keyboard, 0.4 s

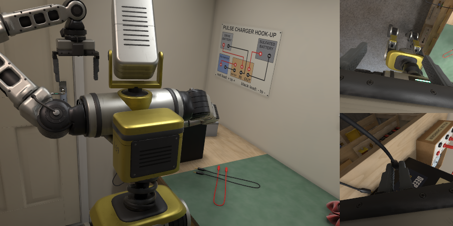R -74 665 1298, -1 69 72, -33 -68 65, 11. L -288 237 901, 0 100 0, 89 0 45, 110. Base. Camera 754, 3 35 93, 100 -7 0

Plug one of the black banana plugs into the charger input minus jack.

R> a4 r8 w6 e13 j9 x11
